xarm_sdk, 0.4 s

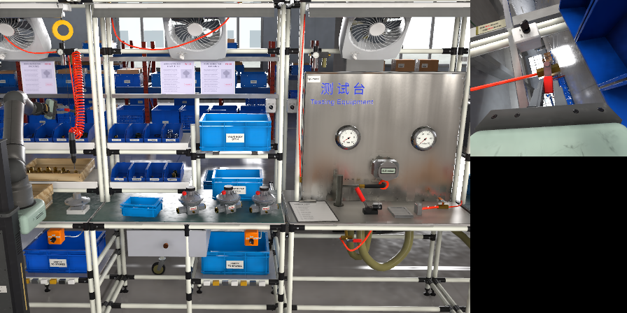R 787 16 1261, 75 -65 -13, 1 22 -98, 18. Base. Camera -1987 -1038 1676, 97 1 -25, 2 -100 0
arm.set_servo_cartesian([786.7, 16.5, 1260.9, -97.9, 9.9, -132.3])
arm.set_gripper_position(136)
base.move(0.0, 0.0, 0.0)

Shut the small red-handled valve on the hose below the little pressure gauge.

arm.set_servo_cartesian([786.8, 14.7, 1250.8, -89.7, 0.1, -132.0])
arm.set_gripper_position(1)
